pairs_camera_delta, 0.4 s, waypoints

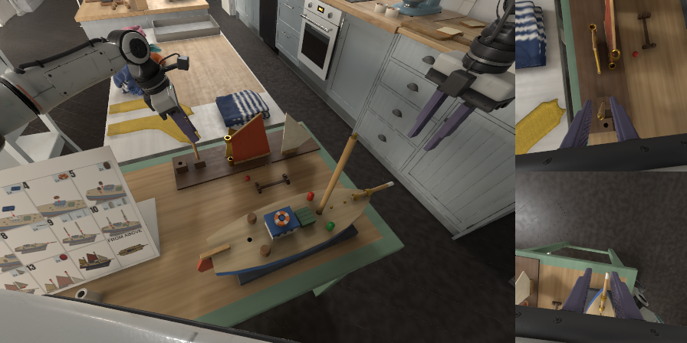R 382 -77 491, -1 63 78, 37 72 -58, 36. L -197 -115 642, 25 53 81, 36 72 -59, 34. Base. Head 9 51. Camera 570, 0 -63 -77

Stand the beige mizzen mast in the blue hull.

R: position x=+0 y=+0 z=+0 | L: position x=+0 y=+1 z=-1 grip=-6
